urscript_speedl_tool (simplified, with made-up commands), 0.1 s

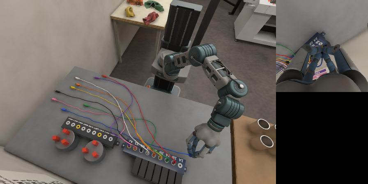R 272 671 120, -32 83 -46, -22 -53 -82, 8, tips 0 -13 158, 13 0 158, 0 14 158, -14 0 159. Base. Camera 806, 2 83 56, 100 -2 0

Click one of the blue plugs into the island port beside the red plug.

speedl(in_tool([-0.024, 0.020, 0.078, -0.64, -0.46, -0.85]), a=5)
rq_move(255)
set_thumb([0.000, 0.000, 0.000])
set_index([0.000, 0.000, 0.000])
set_middle([0.000, 0.000, 0.000])
set_ring([0.000, 0.000, 0.000])
set_base([0.000, 0.000, 0.00])
